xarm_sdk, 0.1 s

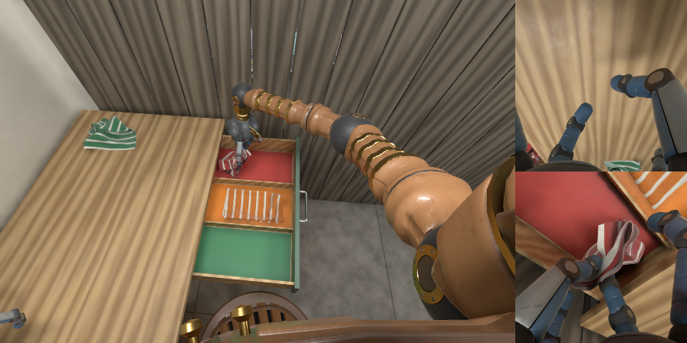R 801 -132 861, 2 6 -100, 35 93 6, 0, tips 0 -11 182, 91 0 181, 0 8 183, -80 0 179. L 266 587 998, 13 -5 -99, -39 91 -10, 44, tips 0 32 179, 146 0 158, 0 -32 179, -146 0 158. Base. Head -15 57. Camera 104 -15 1737, 52 -14 -84, -26 -97 0
right.set_servo_cartesian([800.8, -131.5, 861.0, 176.3, 0.1, 159.3])
right.set_gripper_position(0)
right.move_thumb(0.0, -11.5, 181.7)
right.move_index(91.2, -0.1, 180.7)
right.move_middle(-0.4, 7.7, 182.6)
right.move_ring(-80.1, 0.0, 179.3)
left.set_servo_cartesian([266.5, 587.5, 998.4, -174.2, 5.6, -156.2])
left.set_gripper_position(190)
left.move_thumb(0.0, 31.6, 178.6)
left.move_index(145.7, 0.0, 157.6)
left.move_middle(0.4, -31.6, 178.6)
left.move_ring(-145.9, -0.2, 157.7)
base.move(0.0, 0.0, 0.0)
head.move(-15.0, 57.0)

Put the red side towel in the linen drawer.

right.set_servo_cartesian([795.2, -144.2, 849.2, 175.4, 0.0, 159.3])
right.move_thumb(0.0, 5.7, 171.9)
right.move_index(89.6, -0.1, 180.7)
right.move_middle(-0.3, -16.2, 170.1)
right.move_ring(-79.7, 0.0, 179.3)
left.set_servo_cartesian([266.5, 587.6, 998.2, -174.2, 5.6, -156.2])
left.set_gripper_position(192)
left.move_index(145.9, 0.0, 157.4)
left.move_middle(0.3, -31.4, 178.6)
left.move_ring(-146.0, -0.2, 157.9)
